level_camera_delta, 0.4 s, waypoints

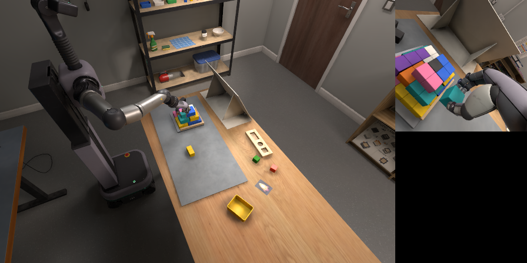R -98 848 868, 0 100 0, 91 0 41, 24, tips 13 22 104, 20 58 105, 5 58 105, -8 36 47. Base. Camera 1820, -1 76 65, 100 1 0

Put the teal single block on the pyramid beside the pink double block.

R480501594500505500485t503526490i498486496m500486495r500500500 B500500500
